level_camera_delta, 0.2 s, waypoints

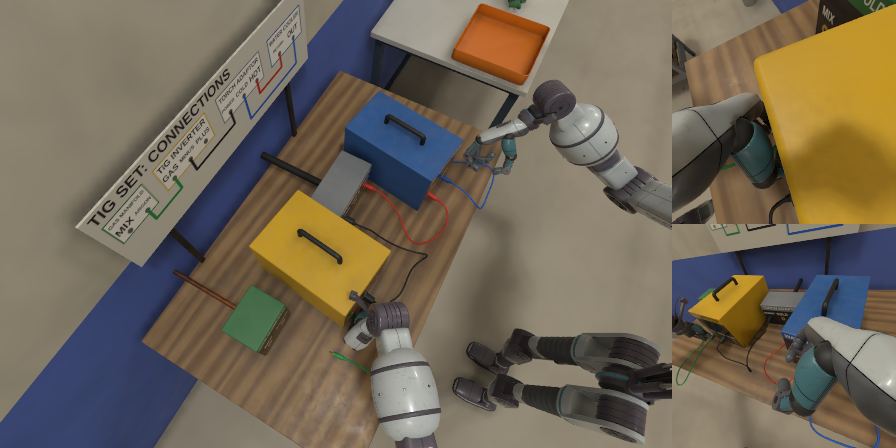R 448 941 571, -8 76 -65, -90 23 38, 19, tips 24 31 133, 25 86 135, 9 55 94. L 73 1163 178, 6 86 51, 47 -47 75, 0, tips 23 -44 133, 28 -71 136, 9 -56 79. Base. Camera 1211, 0 92 40, 100 0 0

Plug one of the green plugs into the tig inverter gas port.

R499501501500500500500 L493500505t505481490i503519488m500500500 B500500500
